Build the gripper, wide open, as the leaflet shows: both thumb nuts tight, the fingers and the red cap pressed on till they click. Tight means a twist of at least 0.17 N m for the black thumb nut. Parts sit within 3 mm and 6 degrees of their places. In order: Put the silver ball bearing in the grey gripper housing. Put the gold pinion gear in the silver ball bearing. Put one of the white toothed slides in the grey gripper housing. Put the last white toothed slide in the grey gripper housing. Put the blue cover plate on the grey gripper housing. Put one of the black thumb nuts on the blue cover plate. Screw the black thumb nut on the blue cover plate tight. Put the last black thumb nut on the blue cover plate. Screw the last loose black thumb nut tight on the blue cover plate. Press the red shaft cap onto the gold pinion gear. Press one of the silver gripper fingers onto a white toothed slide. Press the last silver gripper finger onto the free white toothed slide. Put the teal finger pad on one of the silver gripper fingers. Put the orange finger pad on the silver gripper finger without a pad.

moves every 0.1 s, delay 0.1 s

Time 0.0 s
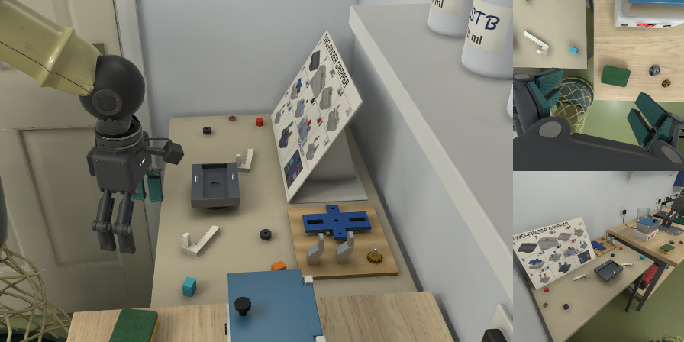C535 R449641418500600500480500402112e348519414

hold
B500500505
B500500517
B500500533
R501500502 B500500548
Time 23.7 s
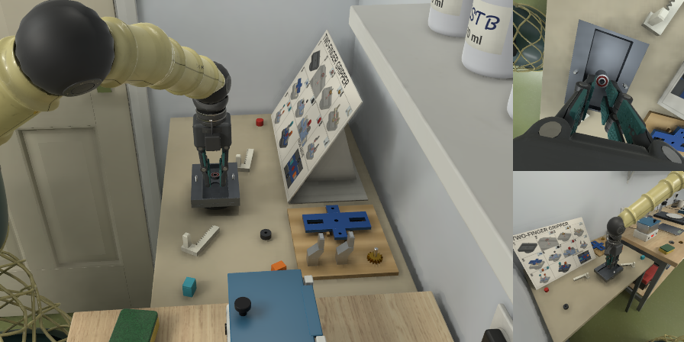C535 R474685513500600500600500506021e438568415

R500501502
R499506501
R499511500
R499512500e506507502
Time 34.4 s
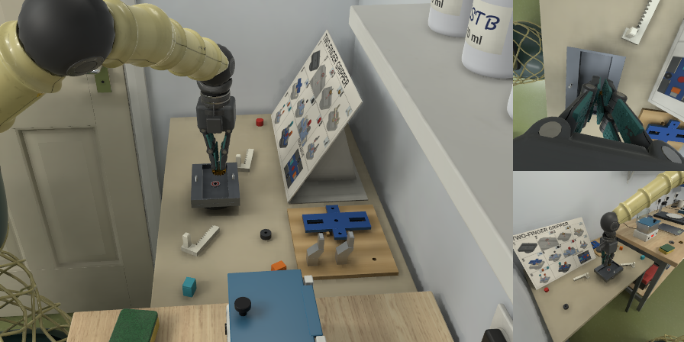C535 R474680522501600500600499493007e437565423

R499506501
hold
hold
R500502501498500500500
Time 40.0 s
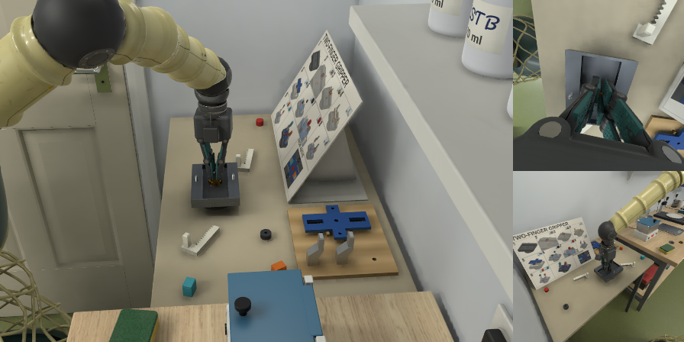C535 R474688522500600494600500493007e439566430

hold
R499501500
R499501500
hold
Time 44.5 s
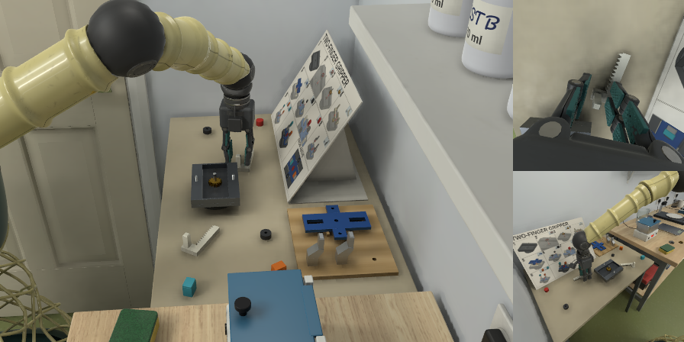C535 R486697552500600500599500488026e448581454

hold
hold
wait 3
R500495500
R500489500
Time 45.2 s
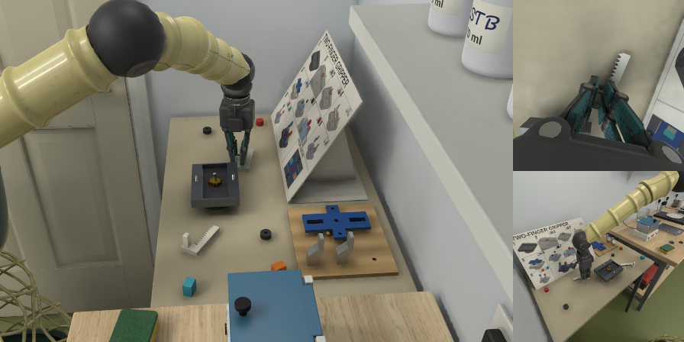C535 R486697552500600500599500488011e448580454

R500481500
R500473500
R500462500e492485491
R498456497e490483487
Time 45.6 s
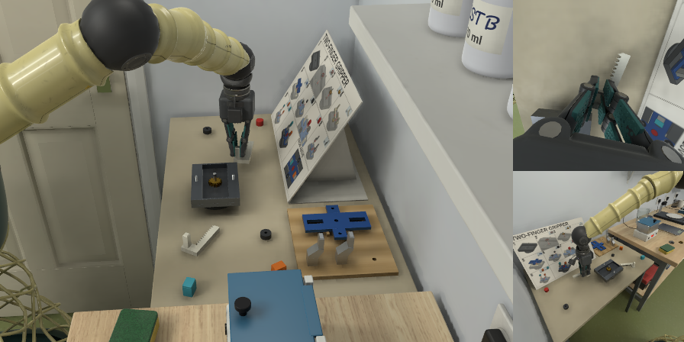C535 R486687552500600500599500488011e445575451

R494466482500498500500
R490483465500496501500
R489494455500495501500
R488499451500494501500e494493453
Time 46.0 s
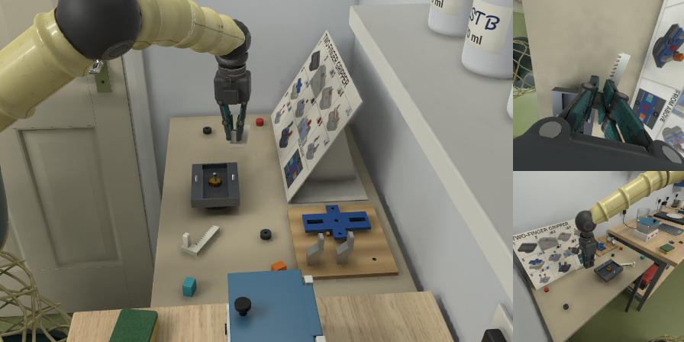C535 R483675541500600500600500492011e441567437

R487501450500494500500e494496451
R488501451499494500500e492496453
R487501450499494501500
R488502454499494501500
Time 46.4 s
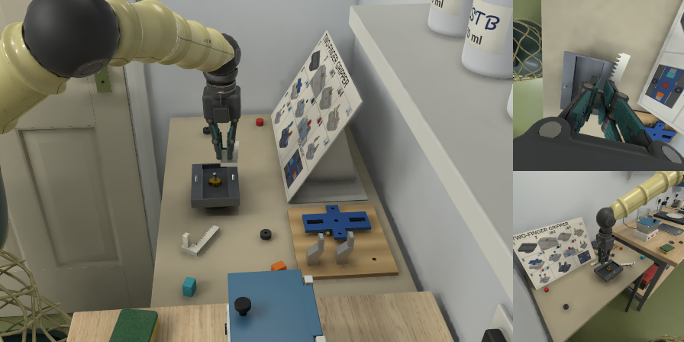C535 R479675522501600500600499500011e438566421

R491510467
R495517484499498500500
R498517495e505508497
R499512499500500500500e505507499
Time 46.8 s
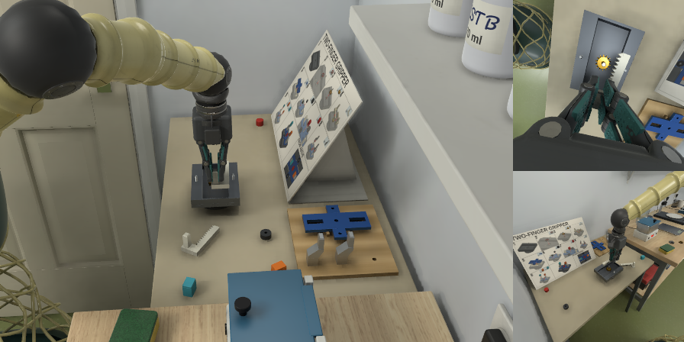C535 R474680507500600500600500507011e436567408

hold
R500501500
R500500501
R500500502
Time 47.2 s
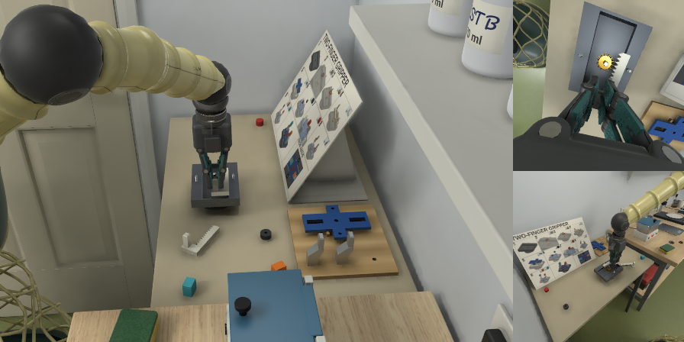C535 R474682507500600500600500506011e436568408

R499500501
R498501500503500500500
R498503500506499500500
R498504499505499501500
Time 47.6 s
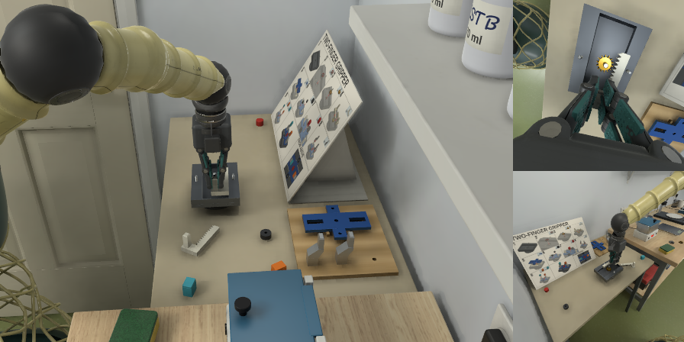C535 R474683507500600503600500506011e436569406

R499505500503500501500
R500503501
R501501501
R501501501497500499500
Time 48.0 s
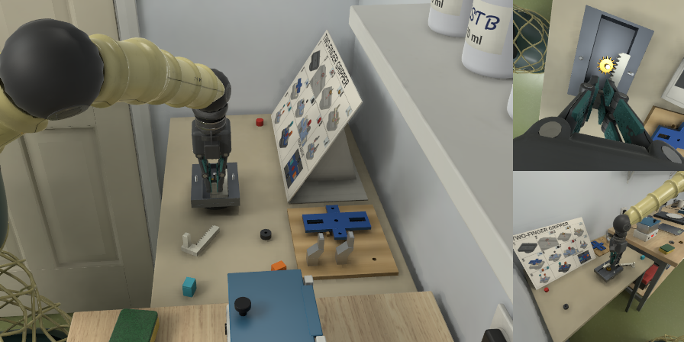C535 R474685507499600507600500507011e437570404

R501502501495500499500
R500503501495500499500
R499504501496500500500
R499504501497500500500
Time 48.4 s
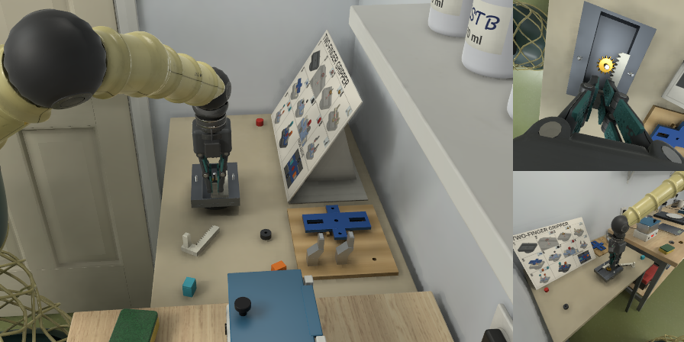C535 R474686508500600501600500507011e437569410

R500504501
R500502500
hold
hold
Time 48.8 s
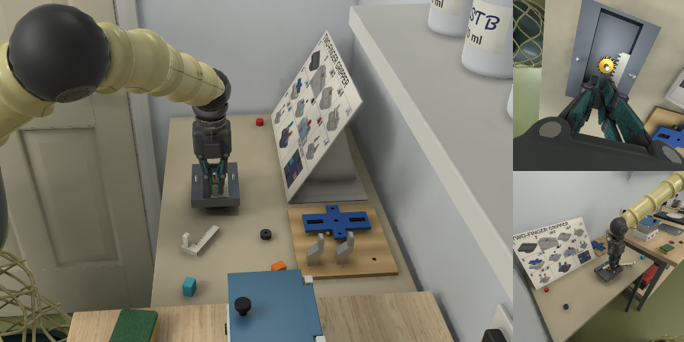C535 R474687508500600499600500507011e438568411

hold
R499501500500500500514
R499501500500500500511
hold
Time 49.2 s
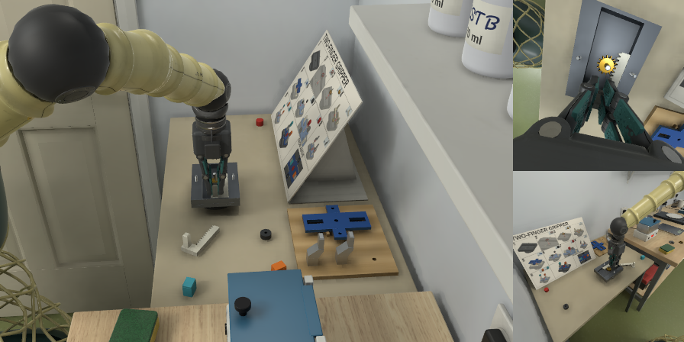C535 R474687507500600499600500507023e438569411

hold
hold
hold
R500488500
R500477498500499500514e493495490
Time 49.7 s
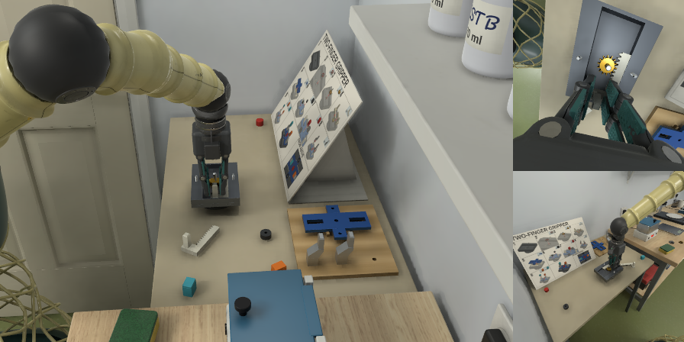C535 R474687507500600499600500507022e438569411

R495476490500491500500
R490481479500481500500
R486487471500474500500
R483492467500471500500e489510456
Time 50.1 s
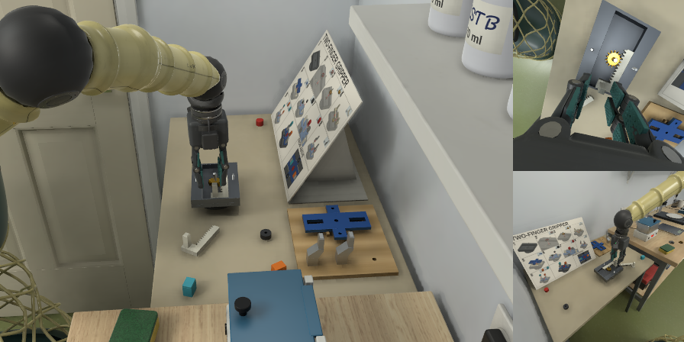C535 R471677501501600499596499526036e432567398

R482497465500469501500e489515454
R482501464500469501500e488517455
R481510466500470501500e490519460
R481518469500471500500e492521465
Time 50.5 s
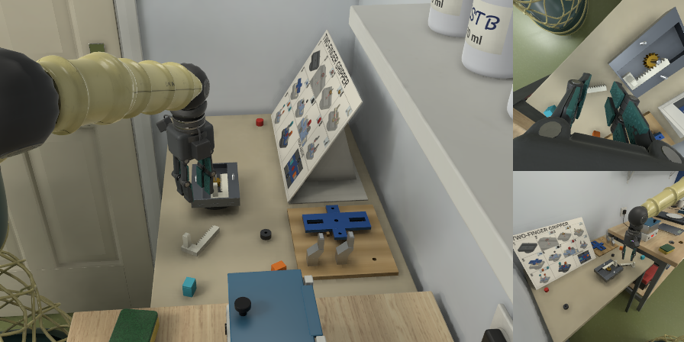C535 R463677486501600500574499567036e427574378

R485521475499476500500e495520473
R491519482499483501500
R496515490499491501500
R498510497500497500500
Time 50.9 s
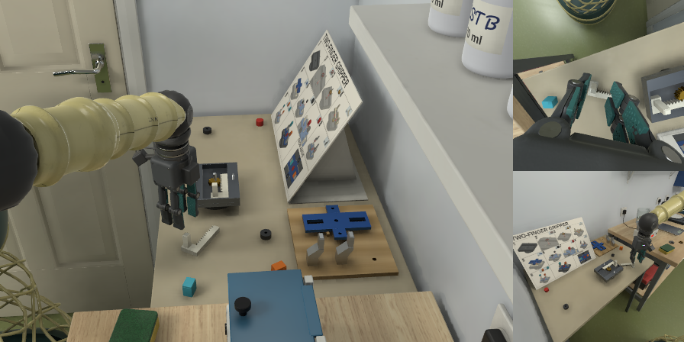C535 R457685476500600500549500587036e425582369

R499505500
hold
hold
R500500501
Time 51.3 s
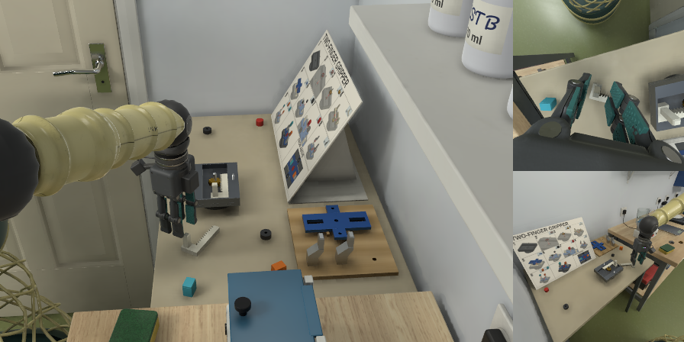C535 R457687475500600500548500588036e425582369

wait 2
R500506501
R500513501
R500517501
R500518500
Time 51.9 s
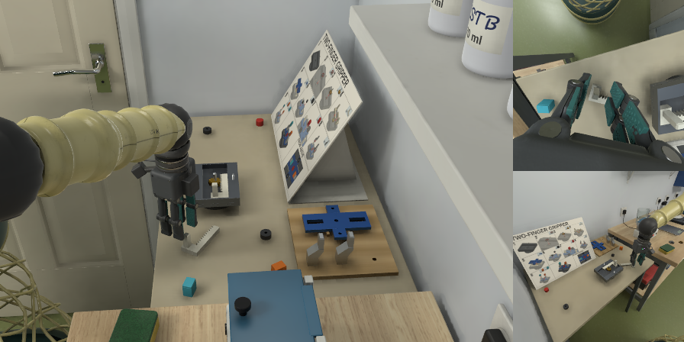C535 R457691475500600500548500588036e427583371

R500515500e506508502
R500510500e505507500
R500505499
hold
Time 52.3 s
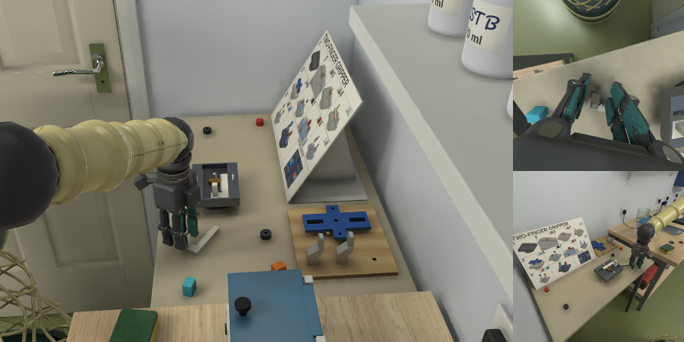C535 R457697475500600500548500588036e430586371

hold
R500499501500500500464
hold
hold
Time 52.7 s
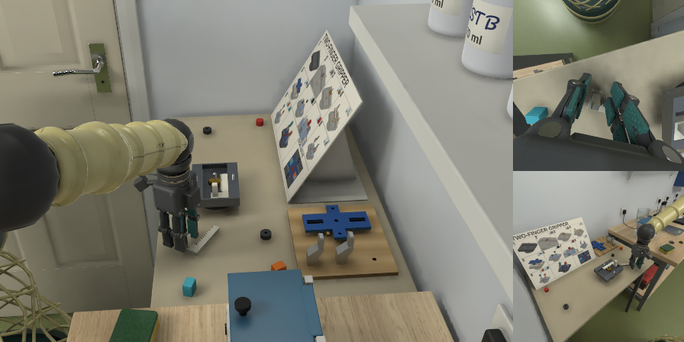C535 R457697475500600500548500588035e429586371

hold
hold
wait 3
R499496501
R499491502500502500500
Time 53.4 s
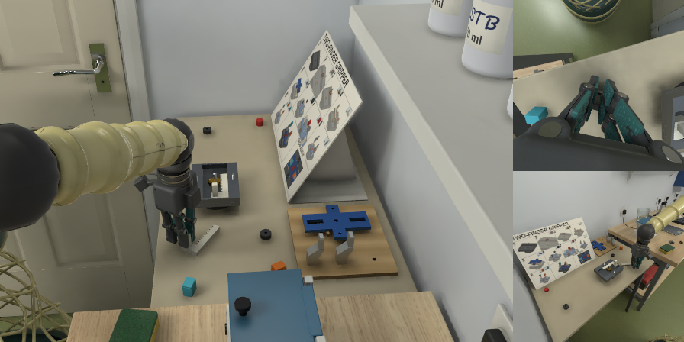C535 R457697475500600500548500588011e430586371

R496486508500508500500
R492482515499514500500
R487477523499521500500e499479520
R484471529500526500500e497475523
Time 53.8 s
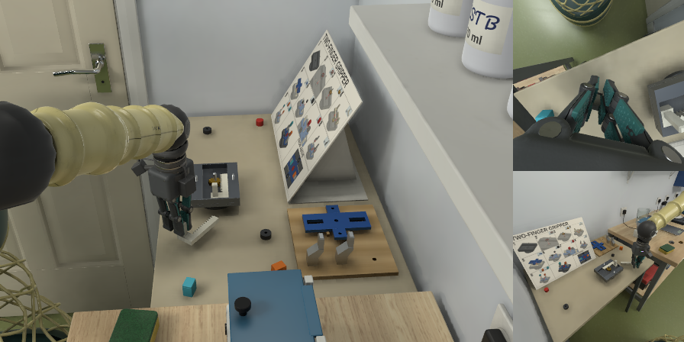C535 R455690480500600500561500579011e429581374

R483468530500529500500e495470526
R483468531500530500500
R485471532501530500500
R488475532501530501500
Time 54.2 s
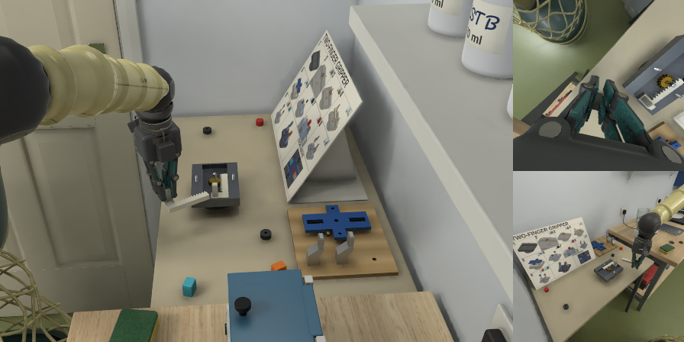C535 R447675495501600500592499539011e425564390

R493485529500530501500e496477533
R499495527500530500500e498482534
R501500526500530500500e498484534
R503500525501531500500e497484534
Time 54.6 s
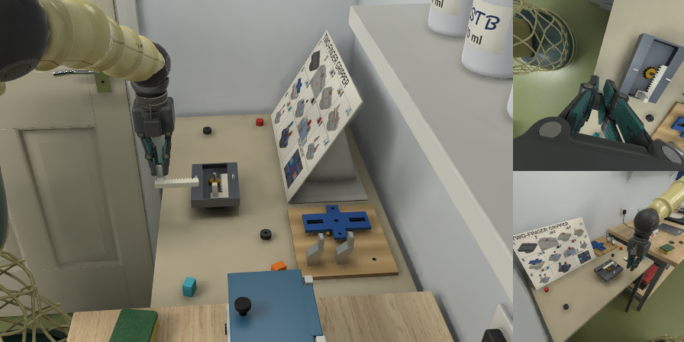C535 R445671508500600499600500494011e424555405

R507499523500531500500e496484534
R511499522500530499500e496486533
R513500522500530499500e495488533
R515501522501530500500e495490533
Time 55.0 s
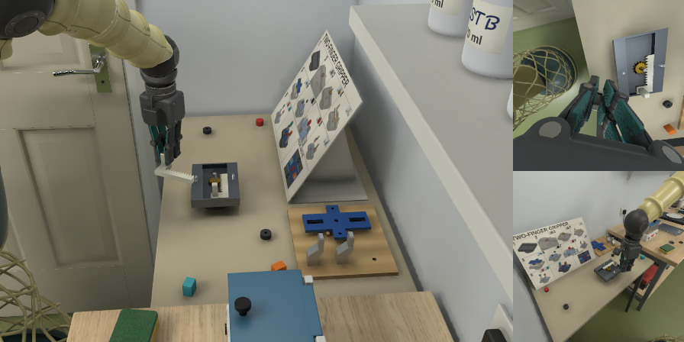C535 R449671518500600499586500449011e422549420

R520503521501530500500e498493533
R526506518500530499500e501497533
R530509516500530499500e503500532
R532509514500530500500e503502531
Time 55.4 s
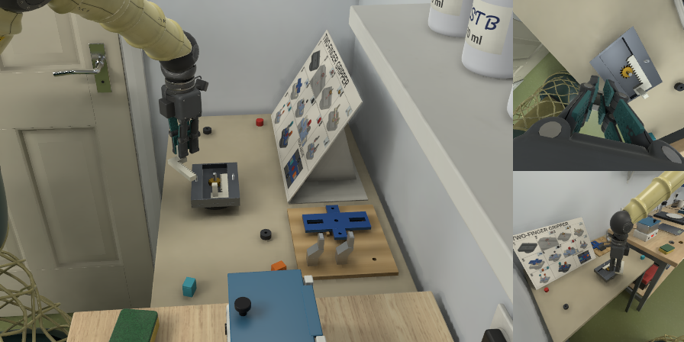C535 R459673525500600500558500419011e422547432

R533509515500530500500e504504532
R531510516500528499500e504506531
R524510513500522499500e504505526
R517509509500516499500e503504519
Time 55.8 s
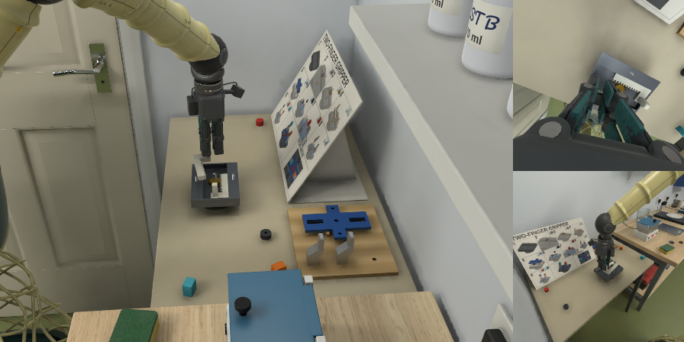C535 R474678532499600500514500401011e425550448

R508509504500509499500
R502510500
R500506499
R499502500
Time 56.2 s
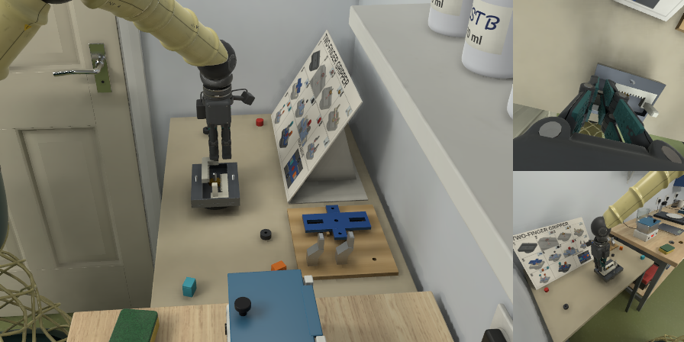C535 R476682533500600500506500400011e426551452

hold
hold
R501502500497500500500
R502505500494500500500
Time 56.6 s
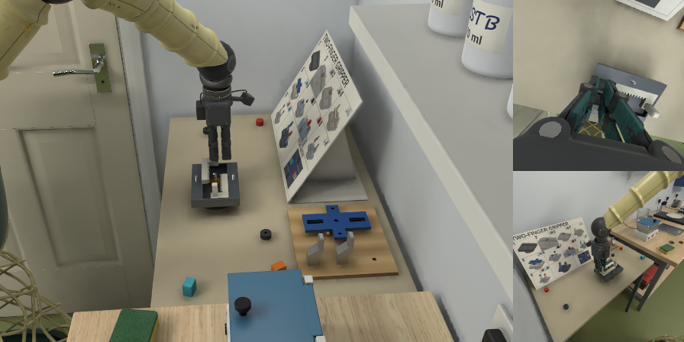C535 R476683533500600498506498400011e426551453

R501506501495500499500
R501505500497500499500
R499503499
R498501501
